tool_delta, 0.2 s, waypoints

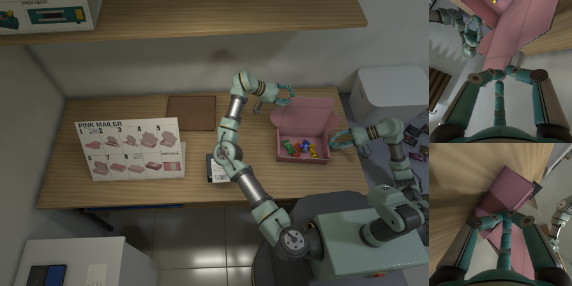R 488 1129 636, -86 52 -2, -51 -85 -11, 0, tips 0 -2 144, 6 4 147, 2 14 145. L 270 944 748, 82 57 6, -53 72 44, 15, tips 0 18 145, 1 -1 143, -21 -15 147. Base. Camera 1192, -3 86 50, 100 4 0

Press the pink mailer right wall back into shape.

R502496505501501500536t500522484i469481471m525470471 L502500505496496508486t500497499i500500500m507507497 B500500500
